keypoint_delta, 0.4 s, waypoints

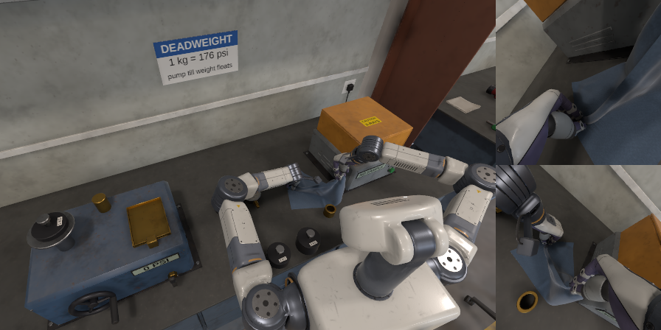R 392 820 737, 7 99 -16, -41 17 90, 0, tips 17 42 126, 22 52 126, 8 51 127, -12 47 122, -28 49 109. L 225 957 791, 0 100 -1, -26 -1 -97, 0, tips 15 -41 125, 21 -52 126, 4 -50 125, -13 -47 121, -28 -49 109. Base. Camera 1854, 1 72 70, 100 -1 0

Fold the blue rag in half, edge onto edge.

R500496500t504543476i496474488m497486492r500501500l500500500 L494451487502499498499499498t506459477i497526487m501511494r500500500l500499500 B500500500
